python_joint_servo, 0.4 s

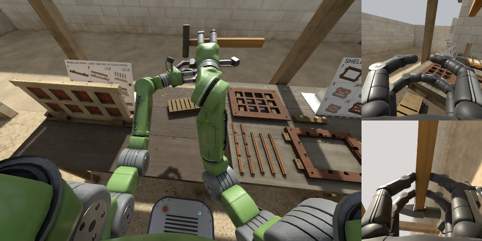R joints -31 -1 62 97 125 80 -18, 601 -31 1208, 100 2 5, 5 -12 -99, 19, tips 20 -15 146, 18 20 146, -18 14 144, -18 -18 147. L joints 0 4 53 64 94 -71 58, 672 -9 1069, 55 -83 7, -84 -54 7, 20, tips 18 21 140, 18 -15 136, -18 -6 130, -18 5 129. Torso joints 563. Base. Head 6 53. Camera 108 8 1402, 60 6 -80, 10 -99 0
right.servo_j([-0.542, -0.025, 1.085, 1.685, 2.180, 1.397, -0.307])
right.gripper.move(0.019)
right.move_thumb(0.020, -0.015, 0.146)
right.move_index(0.018, 0.020, 0.146)
right.move_middle(-0.018, 0.014, 0.144)
right.move_ring(-0.018, -0.018, 0.147)
left.servo_j([0.005, 0.073, 0.933, 1.124, 1.647, -1.232, 1.017])
left.gripper.move(0.020)
left.move_thumb(0.018, 0.021, 0.140)
left.move_index(0.018, -0.015, 0.136)
left.move_middle(-0.018, -0.006, 0.130)
left.move_ring(-0.018, 0.005, 0.129)
torso.move(0.563)
base.move(0.000, 0.000, 0.000)
head.move(0.101, 0.920)

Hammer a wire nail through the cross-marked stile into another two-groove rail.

right.servo_j([-0.543, -0.025, 1.084, 1.686, 2.177, 1.398, -0.301])
right.gripper.move(0.004)
right.move_thumb(0.020, 0.017, 0.127)
right.move_index(0.015, -0.024, 0.120)
right.move_middle(-0.021, -0.027, 0.114)
right.move_ring(-0.021, 0.025, 0.121)
left.servo_j([0.134, -0.048, 1.103, 1.270, 1.743, -1.513, 1.241])
left.move_middle(-0.018, -0.005, 0.129)
left.move_ring(-0.018, 0.004, 0.129)
